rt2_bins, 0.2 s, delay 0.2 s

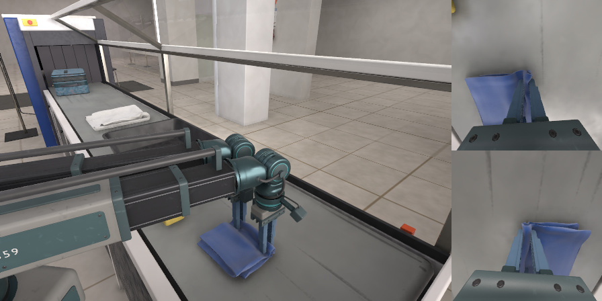R 368 -644 21, 1 -1 -100, -71 70 -2, 15. L 447 -567 21, 1 -2 -100, 71 -71 2, 10. Camera -139 -611 529, 90 13 -42, 13 -99 -1

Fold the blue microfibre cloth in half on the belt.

0 127 129 127 128 128 128 223 127 128 128 128 128 128 232
